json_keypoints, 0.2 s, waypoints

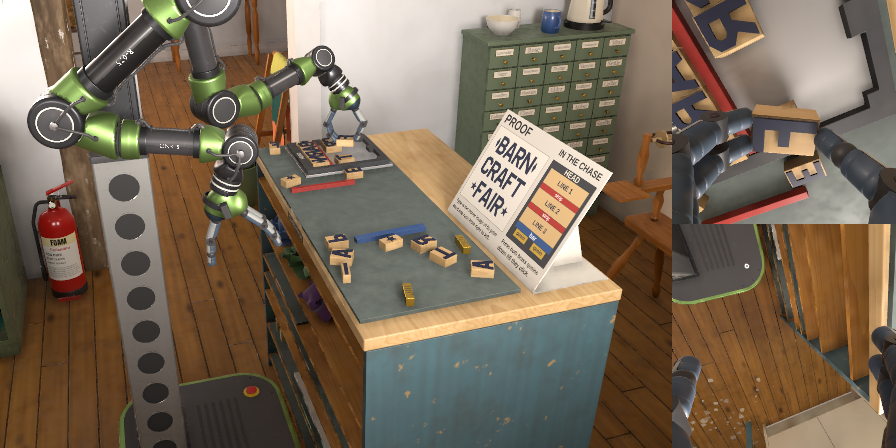R 108 -225 96, 27 -3 -96, 96 -11 27, 126, tips 0 -75 146, 12 74 147, -12 74 147. L 512 340 99, 3 2 -100, 89 -46 2, 45, tips 0 31 145, 12 -31 147, -12 -31 147. Base. Camera -92 -1599 876, 25 85 -47, 96 -29 -1
{"right": {"points": [75.7, -221.6, 211.5, 38.0, -217.2, 76.2, 177.7, -233.7, 115.7], "thumb": [0.0, -74.9, 145.6], "index": [11.5, 73.7, 146.7], "middle": [-11.5, 73.7, 146.7]}, "left": {"points": [508.6, 337.7, 218.4, 541.4, 324.8, 99.2, 483.6, 354.9, 97.9], "thumb": [0.0, 31.5, 145.1], "index": [11.5, -30.7, 146.6], "middle": [-11.5, -30.8, 146.5]}, "base": [0.0, 0.0, 0.000]}

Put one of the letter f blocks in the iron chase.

{"right": {"points": [75.6, -222.0, 211.4, 37.9, -217.5, 76.2, 177.6, -234.0, 115.6], "index": [11.5, 73.6, 146.8], "middle": [-11.5, 73.6, 146.8]}, "left": {"points": [503.8, 352.2, 209.0, 528.8, 350.3, 89.0, 479.0, 357.3, 89.1], "thumb": [0.0, 20.7, 142.9], "index": [11.5, -22.5, 145.1], "middle": [-11.5, -22.6, 145.1]}}
